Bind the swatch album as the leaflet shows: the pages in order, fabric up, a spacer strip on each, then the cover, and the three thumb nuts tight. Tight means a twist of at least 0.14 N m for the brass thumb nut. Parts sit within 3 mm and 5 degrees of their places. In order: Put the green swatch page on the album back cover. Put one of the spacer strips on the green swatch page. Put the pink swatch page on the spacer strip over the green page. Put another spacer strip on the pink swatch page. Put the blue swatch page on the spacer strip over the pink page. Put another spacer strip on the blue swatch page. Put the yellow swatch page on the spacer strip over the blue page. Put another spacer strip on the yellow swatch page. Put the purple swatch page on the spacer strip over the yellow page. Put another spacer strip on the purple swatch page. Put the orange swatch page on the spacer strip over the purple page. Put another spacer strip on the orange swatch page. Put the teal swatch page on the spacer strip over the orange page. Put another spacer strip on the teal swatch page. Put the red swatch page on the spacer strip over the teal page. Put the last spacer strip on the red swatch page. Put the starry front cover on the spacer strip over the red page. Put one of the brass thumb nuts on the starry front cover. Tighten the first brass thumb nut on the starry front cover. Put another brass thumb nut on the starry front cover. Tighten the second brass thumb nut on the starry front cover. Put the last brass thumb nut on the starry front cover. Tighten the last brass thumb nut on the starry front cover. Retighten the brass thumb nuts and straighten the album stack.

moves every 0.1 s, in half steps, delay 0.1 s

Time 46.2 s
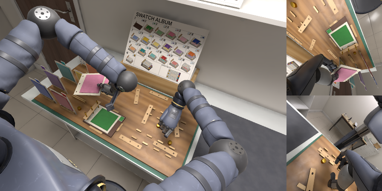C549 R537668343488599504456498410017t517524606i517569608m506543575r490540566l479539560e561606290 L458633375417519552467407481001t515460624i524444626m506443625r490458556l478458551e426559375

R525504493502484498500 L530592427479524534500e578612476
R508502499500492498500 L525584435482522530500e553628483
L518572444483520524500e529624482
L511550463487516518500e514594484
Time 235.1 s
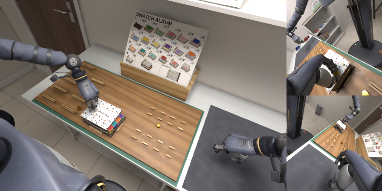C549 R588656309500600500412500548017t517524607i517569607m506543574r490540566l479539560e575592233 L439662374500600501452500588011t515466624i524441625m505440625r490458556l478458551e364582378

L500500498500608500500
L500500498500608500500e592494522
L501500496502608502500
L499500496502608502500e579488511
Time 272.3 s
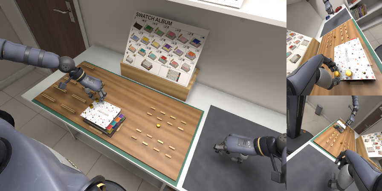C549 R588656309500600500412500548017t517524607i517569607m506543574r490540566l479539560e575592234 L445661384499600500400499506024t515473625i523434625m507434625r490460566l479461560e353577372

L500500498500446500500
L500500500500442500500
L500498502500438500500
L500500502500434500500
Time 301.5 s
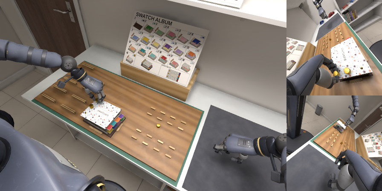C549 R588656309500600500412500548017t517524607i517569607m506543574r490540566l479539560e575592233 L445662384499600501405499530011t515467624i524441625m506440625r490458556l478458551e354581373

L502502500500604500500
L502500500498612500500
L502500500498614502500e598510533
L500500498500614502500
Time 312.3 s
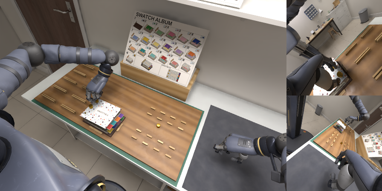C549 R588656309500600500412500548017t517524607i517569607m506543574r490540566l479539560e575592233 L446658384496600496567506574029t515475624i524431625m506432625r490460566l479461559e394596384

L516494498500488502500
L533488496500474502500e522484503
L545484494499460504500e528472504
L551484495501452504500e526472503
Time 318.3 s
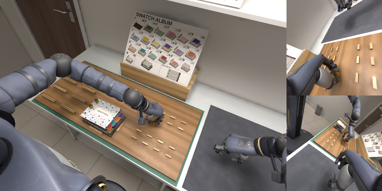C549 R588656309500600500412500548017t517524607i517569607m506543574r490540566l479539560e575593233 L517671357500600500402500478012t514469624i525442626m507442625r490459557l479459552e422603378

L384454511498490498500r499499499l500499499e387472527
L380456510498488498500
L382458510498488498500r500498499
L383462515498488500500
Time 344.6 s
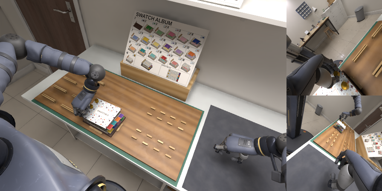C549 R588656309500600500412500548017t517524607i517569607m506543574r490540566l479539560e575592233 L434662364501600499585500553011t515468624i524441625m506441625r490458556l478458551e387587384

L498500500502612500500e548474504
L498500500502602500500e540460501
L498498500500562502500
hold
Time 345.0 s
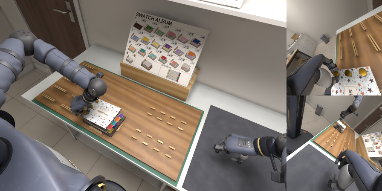C549 R588656309500600500412500548017t517524607i517569607m506543574r490540566l479539560e575592233 L434662364500600500598500479011t515468624i524441625m506441625r490458556l478458551e395581385

L498500502500502500500
hold
hold
L500500500502502500500t501488496i499505498m500505498r500499500
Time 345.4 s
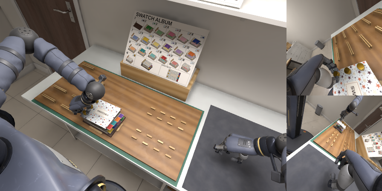C549 R588656309500600500412500548017t517524607i517569607m506543574r490540566l479539560e575592233 L434662364500600499597500476011t514468624i524442625m506441625r490458556l478458551e395581385

L500498500500504500500t500496499i500502499m500501499r500499500
L500496500500490500500t500501500i500499500m500499500r500501500
L500494500500470500500t500502500i500498500m500498500r500501500e496498499
L500496500500446500500t500503500i500497500m500497500
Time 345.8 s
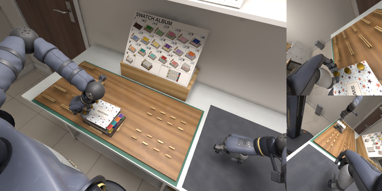C549 R588656309500600500412500548017t517524607i517569607m506543574r490540566l479539560e575592233 L434662364500600500597500478014t514469625i524441625m506440625r490457556l478458551e395581385

L500498500500424500500t500504500i500496500m500496500
L500500500500408500500e466512499
L498502500500400498500t500502500i500498500m500498500r500501502l500501501
L498500500500398498500t501500500i500498500m500498500r500501506l501502505e446508497
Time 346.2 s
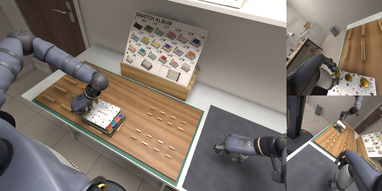C549 R588656309500600500412500548017t517524607i517569607m506543574r490540566l479539560e575592233 L434661364499600500595500530022t514473625i524437625m507436625r490458556l478458551e391583385

L500500500498398500500t501499500l500501504
L500498500500396500500l501502504
Re500502500 L500500500500396500500r500500502l500501504e420506481
L498500500500396498500r500500502l501501504
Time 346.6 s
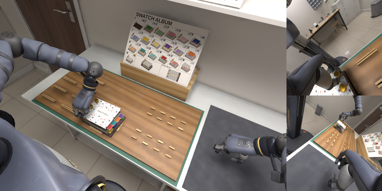C549 R588656309500600500412500548017t517524607i517569607m506543574r490540566l479539560e575593233 L434661364499600500538500593023t515473625i524435625m507434625r490459562l479461556e373585382

L498500500500398498500r500500502e411498470
L498500498500398498500r500500502
L500498498500396498500r500500502
L500498500500396498500e414494450
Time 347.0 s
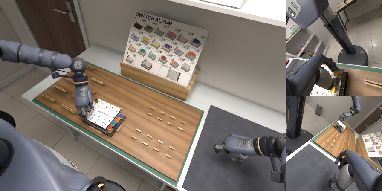C549 R588656309500600500412500548017t517524607i517569607m506543574r490540566l479539560e575593233 L434661364500600500462500592023t515473625i524435625m507434625r490459564l479461559e354586373

L500500500500398500500
L500500500500408498500
L500500498502418498500
L500500498502426500500
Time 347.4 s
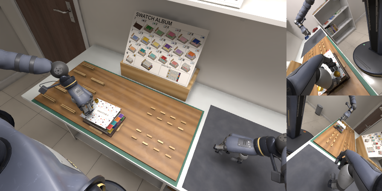C549 R588656309500600500412500548017t517524607i517569607m506543574r490540566l479539560e575593233 L434661365500600499413500550023t515473625i524435625m507434625r490459565l479461559e343585366

L500500498500430500500
L500500498500434500500
L500500498500434500500e481520477
L500502500500432500500
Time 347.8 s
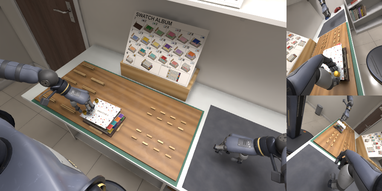C549 R588656309500600500412500548017t517524607i517569607m506543574r490540566l479539560e575593233 L434662364499600500400499499023t515473625i524435625m507434625r490459565l479461559e336585359

L500504502502434500500
L502500502502446498500
L502500502500462498500
L502500500500480500500
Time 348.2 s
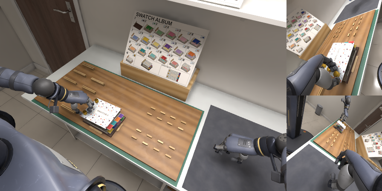C549 R588656309500600500412500548017t517524607i517569607m506543574r490540566l479539560e575593233 L434662364500600500411500454023t515473625i524435625m507434625r490459565l479461559e335589358

L500500500
hold
hold
L500502500500486500500t500495499i500503500m500504500
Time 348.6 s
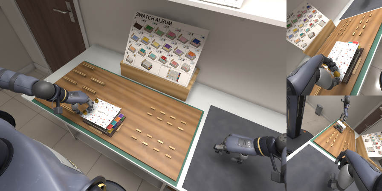C549 R588656309500600500412500548017t517524607i517569607m506543574r490540566l479539560e575593233 L434662365500600500415500447023t515473625i524435625m507434625r490459565l479461559e336590359

L500504500500474500500t500494499m500505500
L500502498t500495500i500504500
L498500500500506500500t500501500i500504500m500505500
L498500500500534500500t501502500i500504500m500505500
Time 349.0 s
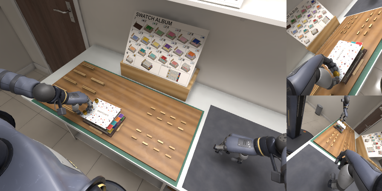C549 R588656309500600500412500548017t517524607i517569607m506543574r490540566l479539560e575593233 L434662364500600500422500437017t514469624i524438625m507438625r490459565l479461559e338591360

L498500500500554500500i500504500m499500500
L500500498500564500500t501494499i499501500m500502499
L500500498500566500500t501487497i499503498m500504497r500500498l500499498
L500498500500564500500t501482495i498506497m500508496r500500497l500500497
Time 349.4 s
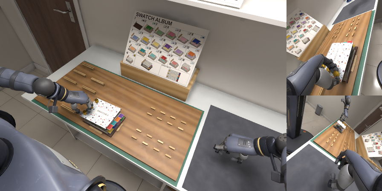C549 R588656309500600500412500548017t517524607i517569607m506543574r490540566l479539560e575593233 L434663364499600500403499474014t515469624i524440626m506440625r490459565l479461559e335588357

L500498500500564500500i499507497l501500497
L502498500500566498500i499508498r500500497l501499498
L502498498498568498500r500500497l501499498
L502498498498574500500l500500498
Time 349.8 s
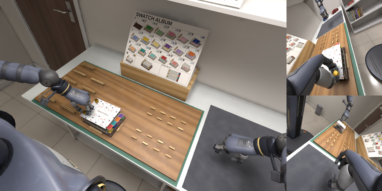C549 R588656309500600500412500548017t517524607i517569607m506543574r490540566l479539560e575593233 L434663365500600500402500522012t516467624i524440625m506441625r490459562l479460556e338588361

L500498498500588500500r500500497l500500498
L500498498500602500500e566504551
L500500498500610500500r500499497l500499498
L500498498500612500500e592500555
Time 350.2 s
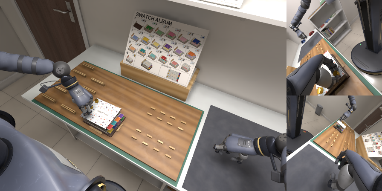C549 R588656309500600500412500548017t517524607i517569607m506543574r490540566l479539560e575593233 L434662364500600500430500572012t515467624i524440625m506441625r490459559l479460554e347589369

L500498498500612500500
L500498498500612502500r499499499l500499499
L500498498500612502500e596496535
L498500498500614500500e589484528
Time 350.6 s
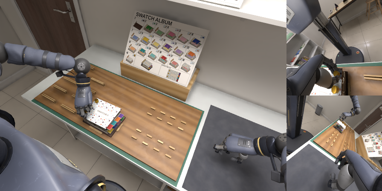C549 R588656309500600500412500548017t517524607i517569607m506543574r490540566l479539560e575593233 L434662364501600500507500600012t515467624i524441625m506441625r490458557l479459552e366589379

Re500496500 L498498498502614500500
L498498498502612502500
L498500500502612500500
L496500499502612500500e552486505
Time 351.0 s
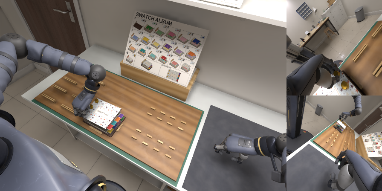C549 R588656309500600500412500548017t517524607i517569607m506543574r490540566l479539560e575592233 L434662364500600499579500561012t516467624i524440625m506441624r490458557l478458551e385586384

L498498500502612500500
L498498502502602500500e534474501
L498498502502562500500
hold
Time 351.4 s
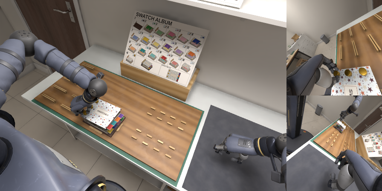C549 R588656309500600500412500548017t517524607i517569607m506543574r490540566l479539560e575592233 L434662364500600500599500485012t516467624i524441625m506441624r490458557l478458551e394583385

L500498500500502500500t500487496i498505498m500505499r500499499
Lt500489496i499504498m500504499
Lt500492498i499503499m500503499
L500500500500504500500t500498500i500501500m500501499r500501500
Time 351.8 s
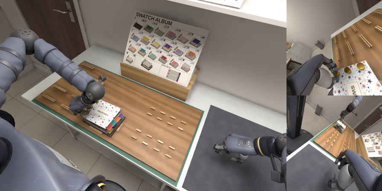C549 R588656309500600500412500548017t517524607i517569607m506543574r490540566l479539560e575592233 L434662364500600500597500476012t515467624i524440625m506441625r490457556l478458551e395582385

Lt500501500i501500500m500499499
L500496500500488500500t500502500i500499500m500498500
L500494500500466500500t500503500i500497500m500497500e496498499
L498496500500442500500t500503500i500496500m500497500
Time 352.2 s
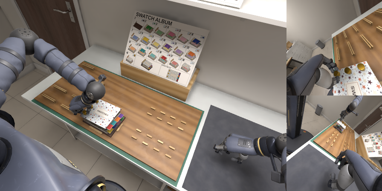C549 R588656309500600500412500548017t517524607i517569607m506543574r490540566l479539560e575592233 L434662364500600500598500481016t516470624i524439625m506439625r490458556l478458551e395582385

L498500500500424500500i500497500
L498500500500408500500i500498500m500497500r500501502l500501501e466512499
L500500500500400498500r500501506l501502505
L500500500500398498500l500501504
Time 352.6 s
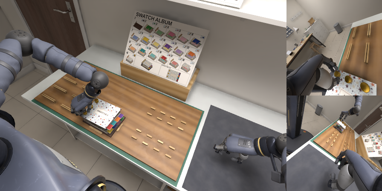C549 R588656309500600500412500548017t517524607i517569607m506543574r490540566l479539560e575592233 L434661364500600500591500540022t515472624i524435625m506435625r490459557l478459552e390583385

Re500498500 L498500500500396500500l500501503e437510492
L500500500498396500500i499499500r500500502l500500502
L500500500500396498500r500500502e424502482
L498502500500396498500r500500502l501500502
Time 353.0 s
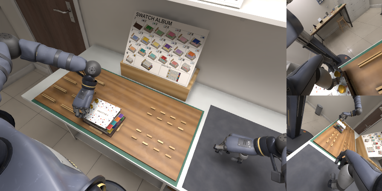C549 R588656309500600500412500548017t517524607i517569607m506543574r490540566l479539560e575592233 L434662364500600500536500593023t515472624i524434625m506434625r490459563l478460557e377586382

L498500500500398498500r500500502
L498500500500398500500r500500502l500500502e412498462
L498500498500396500500
L500500498500396498500
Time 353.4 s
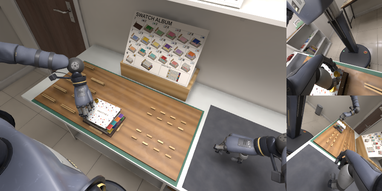C549 R588656309500600500412500548017t517524607i517569607m506543574r490540566l479539560e575592233 L434662364499600500460500592023t515472624i523434625m506434625r490459565l478460559e359586376

L500500498500400498500
L500500498502408498500
L500500500502416498500l501501500e449492459
L500500500500424498500
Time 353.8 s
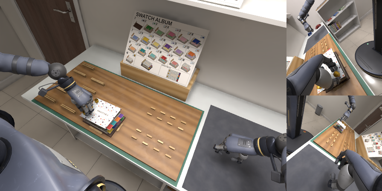C549 R588656309500600500412500548017t517524607i517569607m506543574r490540566l479539560e575592234 L434662364499600500409499542023t515472624i523434625m506434625r490459566l478460559e342586365

L500498498500430498500
L501500496500434500500e475514472
L501500496500434500500
L500502500500432500500e492524487
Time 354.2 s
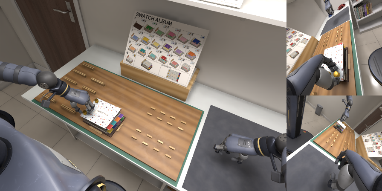C549 R588656309500600500412500548017t517524607i517569607m506543574r490540566l479539560e575592233 L434662364500600500400500491023t515472624i523434625m506434625r490459566l479461559e336587358

L502502502502436500500
L500502502502448500500
L502500502500466498500
L502500500500484498500
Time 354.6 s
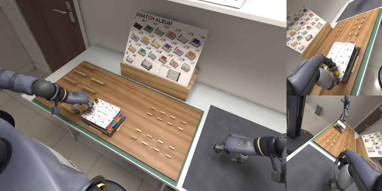C549 R588656309500600500412500548017t517524607i517569607m506543574r490540566l479539560e575592233 L434662364500600500413500451023t515472624i523434625m506434625r490459566l479461559e335591358

hold
hold
L498502502500484502500t500498500i500502500m500501500
L500502502500472502500t500495500i500505500m500504500
